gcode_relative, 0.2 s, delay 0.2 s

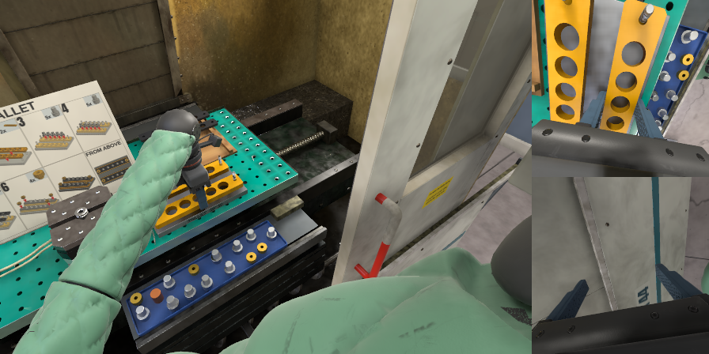R 240 -275 724, 81 8 -58, -57 -10 -81, 110. L 698 280 984, 0 -1 -100, -100 -8 0, 46. Base. Camera 135 370 1568, 64 -32 -70, -49 -87 -4

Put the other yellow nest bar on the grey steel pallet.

T1 G91 G1 X-0.2 Y-0.3 Z0.0
T2 G91 G1 X0.0 Y0.0 Z0.0 A0.0 B0.0 C0.0 S35.7
